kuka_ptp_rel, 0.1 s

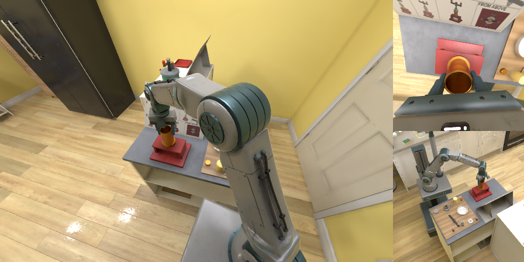R joints -58 30 3 84 -2 66 40, 336 487 980, 0 0 -100, 36 -93 0, 58. Torso joints 455. Camera -3 181 1465, 62 26 -74, 39 -92 0

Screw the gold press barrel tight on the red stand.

PTP_REL {A1 -1.61, A2 0.07, A3 -2.41, A4 -0.06, A5 1.32, A6 0.02, A7 10.86}
GRIP(47.9)
